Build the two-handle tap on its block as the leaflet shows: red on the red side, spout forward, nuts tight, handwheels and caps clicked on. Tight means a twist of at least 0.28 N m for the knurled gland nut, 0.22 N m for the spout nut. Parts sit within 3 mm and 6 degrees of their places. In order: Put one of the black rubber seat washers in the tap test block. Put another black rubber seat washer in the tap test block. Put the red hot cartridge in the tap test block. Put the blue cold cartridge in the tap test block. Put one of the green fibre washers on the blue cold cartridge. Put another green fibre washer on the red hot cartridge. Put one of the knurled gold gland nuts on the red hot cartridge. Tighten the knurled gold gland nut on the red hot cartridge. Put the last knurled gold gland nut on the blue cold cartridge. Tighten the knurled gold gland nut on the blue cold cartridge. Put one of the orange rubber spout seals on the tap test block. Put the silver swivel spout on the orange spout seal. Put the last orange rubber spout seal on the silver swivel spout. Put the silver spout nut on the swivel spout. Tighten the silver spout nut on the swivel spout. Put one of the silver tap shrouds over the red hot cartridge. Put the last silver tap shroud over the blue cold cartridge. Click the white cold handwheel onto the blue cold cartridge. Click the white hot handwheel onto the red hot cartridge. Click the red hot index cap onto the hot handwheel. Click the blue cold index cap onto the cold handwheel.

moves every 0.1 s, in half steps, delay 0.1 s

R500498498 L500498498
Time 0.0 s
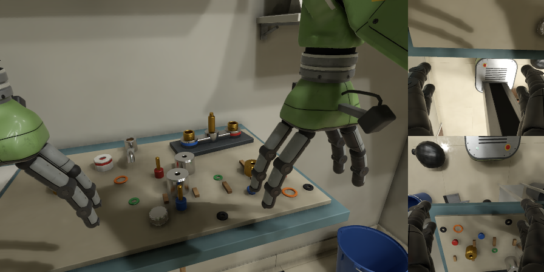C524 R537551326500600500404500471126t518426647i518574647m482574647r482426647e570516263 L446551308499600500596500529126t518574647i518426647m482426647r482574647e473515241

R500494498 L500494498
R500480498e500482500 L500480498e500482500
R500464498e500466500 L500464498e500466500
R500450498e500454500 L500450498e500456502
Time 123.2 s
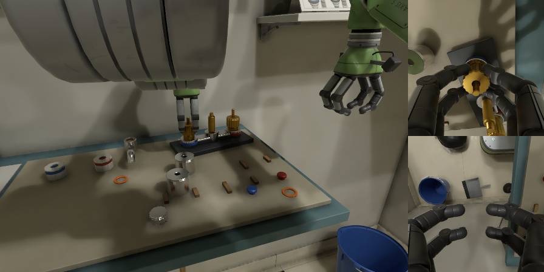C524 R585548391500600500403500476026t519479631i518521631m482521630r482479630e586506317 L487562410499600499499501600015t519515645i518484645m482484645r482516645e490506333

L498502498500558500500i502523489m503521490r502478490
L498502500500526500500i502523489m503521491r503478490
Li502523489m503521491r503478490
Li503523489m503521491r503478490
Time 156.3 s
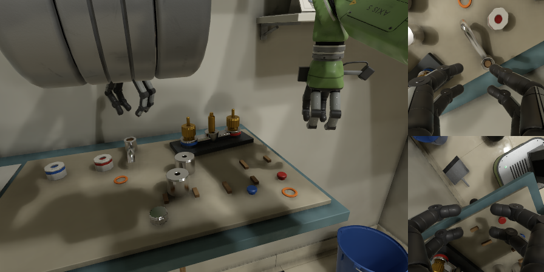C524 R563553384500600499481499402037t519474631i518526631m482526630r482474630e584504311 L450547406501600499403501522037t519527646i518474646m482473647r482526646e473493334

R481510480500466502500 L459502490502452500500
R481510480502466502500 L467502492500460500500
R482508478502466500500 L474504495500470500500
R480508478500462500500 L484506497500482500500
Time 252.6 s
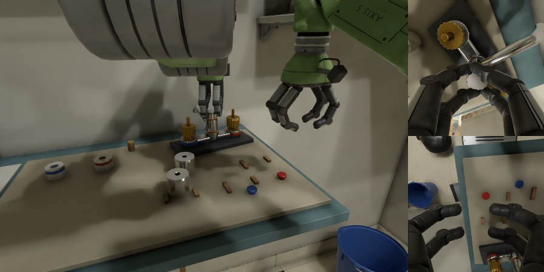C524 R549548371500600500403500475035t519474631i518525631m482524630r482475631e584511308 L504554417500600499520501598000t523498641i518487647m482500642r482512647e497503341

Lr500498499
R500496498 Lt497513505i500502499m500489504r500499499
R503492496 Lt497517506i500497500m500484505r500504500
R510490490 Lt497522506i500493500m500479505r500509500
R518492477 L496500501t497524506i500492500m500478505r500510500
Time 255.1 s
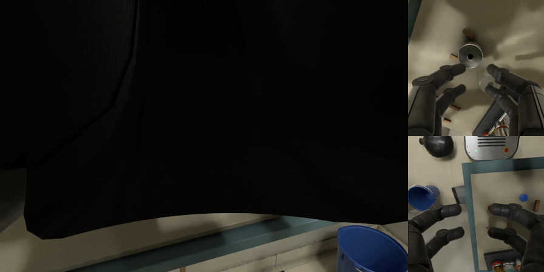C524 R556548363500600500403500475035t519474631i518525631m482524630r482475631e589511298 L485557366500600500424500565029t518522647i518477647m482477647r482523647e490514291

L493526480498490500500
L498518491
L501510496
hold
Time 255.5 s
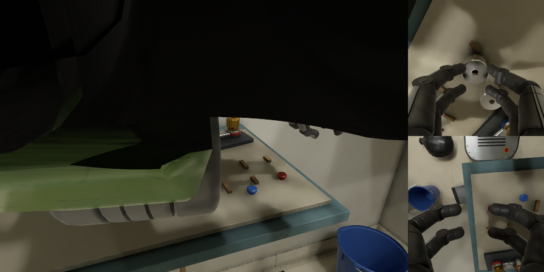C524 R556548363500600500403500475035t519474631i518525631m482524630r482475631e589511298 L483562362500600499418501558029t518522647i518477647m482477647r482523647e490516287

L500500498
hold
hold
L502504498t500505500i500495500m500496500r500504500
L502510498t500510500i500490500m500490500r500510500
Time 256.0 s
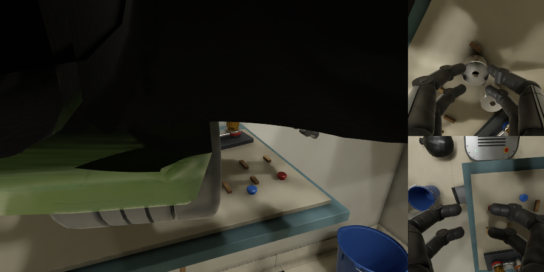C524 R556548363500600500403500475035t519474631i518525631m482524630r482475631e589511298 L483563362500600499419501558029t518523647i518477647m482477647r482523647e490516287

L499518496t500511500i500489500m500489500r500511500
L497526495
L498526498
L500522500
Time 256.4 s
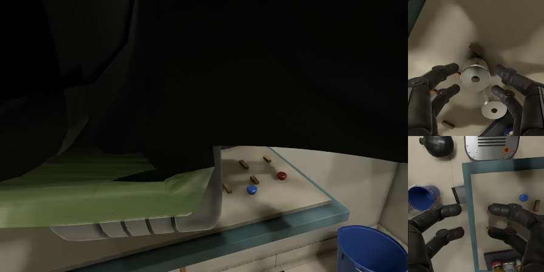C524 R556548363500600500403500475035t519474631i518525631m482524630r482475631e589511298 L483568361500600499419501558052t518534647i518466647m482466647r482534647e490518286

L502514498
L502506498
L500502498
hold
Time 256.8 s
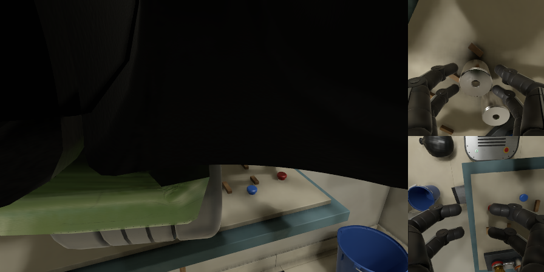C524 R556548363500600500403500475035t519474631i518525631m482524630r482475631e589511298 L483571362500600499419501558053t518534647i518466647m482466647r482534647e490519286

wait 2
Lt500494500i500506500m500506500r500494500
L502500498t500488500i500512500m500512500r500488500
Lt500492498i500512497m500512497r500488497
Lt500498500i500502500m500502500r500498500
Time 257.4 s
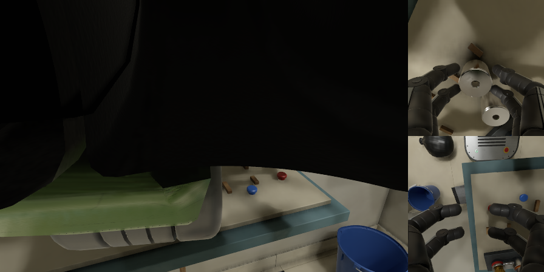C524 R556548363500600500403500475035t519474631i518525631m482524630r482475631e589511298 L484571362500600499419501558042t518528647i518471647m482471647r482529647e490519286

L500498498t501500500i500502500m500501500r500500501
Lt500489497i500513497m500515496r500486496
Lt500478492i500530488m500531488r500469488
L500498498t500477491i500530486m500532486r500468486
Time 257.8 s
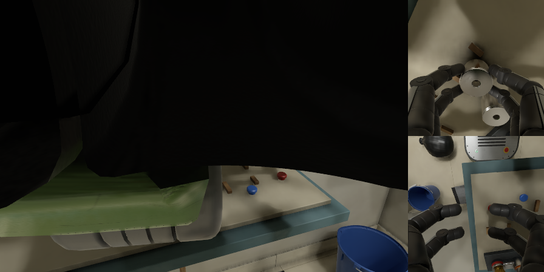C524 R556548363500600500403500475035t519474631i518525631m482524630r482475631e589511298 L484571362500600499419501558031t519524646i518477646m482476646r482524647e490519286

L500494498t500485495i500522491m500524491r500476491
L500490500t499488496i500518493m500520493r500480493
L500482500t499492497i500514495m500517494r500483494
L500472500t499494498i500512496m500514495r500485495
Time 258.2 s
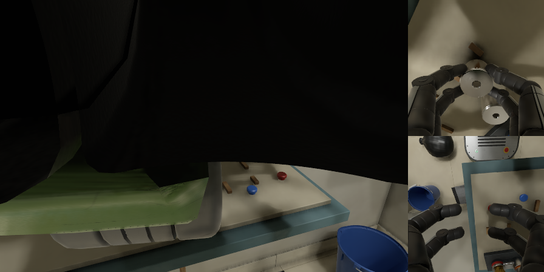C524 R556548363500600500403500475035t519474631i518525631m482524630r482475631e589511298 L484570362500600499419501558025t520521645i518479645m482477646r482523646e490519286

L505462505t499494498i500510497m500513496r500487496
L510456512t499494498m500512496r500487496
L517454528i500509497r500488496
L525456541
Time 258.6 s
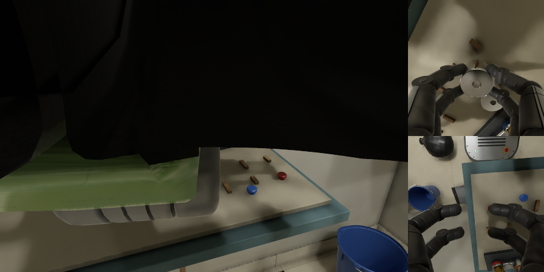C524 R556548363500600500403500475035t519474631i518525631m482524630r482475631e589511298 L485563363500600499419501558027t520522646i518479645m482477646r482524646e490516288

L535458555r500486496
L541460566
L547460578i501510497m501513496r501485496
L553460587t499492498i501513496m501515495r501483495
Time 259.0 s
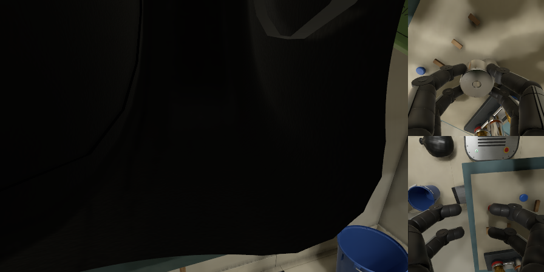C524 R556548363500600500403500475035t519474631i518525631m482524630r482475631e589511298 L491554375500600499419501558027t520522646i518479645m482477646r482524646e491510300

L560458594t498491497i501515495m501517494r501481494
L563458601t498489496i501516494m501519493r501480493
L563464601t499490497i501515495m501518494r501481494
L559472598i501515495m501518494r501482494
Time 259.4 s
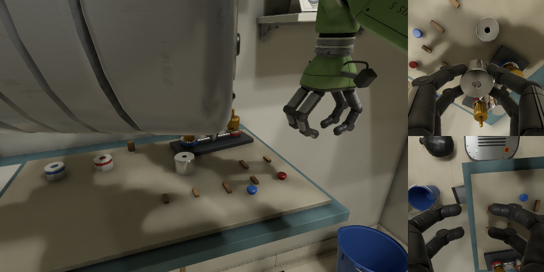C524 R556548363500600500403500475035t519474631i518525631m482524630r482475631e589511298 L503546395500600498419501558026t519522646i518479645m482477646r482524646e496500321

L553478589i501514495m501517494r501482494
L546480580
L537486566t498491498i501514496m501516495r501483495
L529490554t498492497i501513496m501516495r501484495
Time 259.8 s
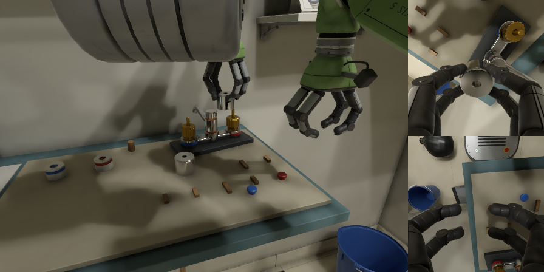C524 R556548363500600500403500475035t519474631i518525631m482524630r482475631e589511298 L514541415500600497419501558026t520521646i518479645m482477646r482524646e502489341

L521500539i501513496m501515495r501484495
L516510525t499493498i501511497m501514496r501486496
L506516511t499493498i501510497m501513496r501486496
L500514502t499492497i501512496m501515495r501485495
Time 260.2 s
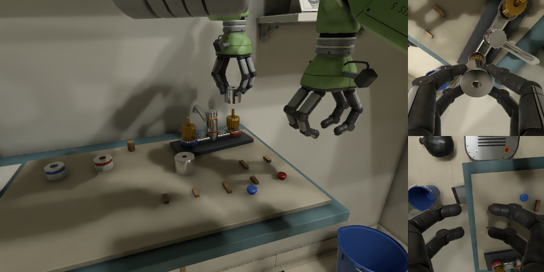C524 R556548363500600500403500475035t519474631i518525631m482524630r482475631e589511298 L520541425500600498419501558027t519522646i518479646m482477646r482524646e505482349

L496508497t499494498i501509497m501512496r501487496
Lt499496499i501507498m501509497r501490497
L496500497502500500500i501507498m501510497r501490497
Lt499495499i501508498m501511497r501489497
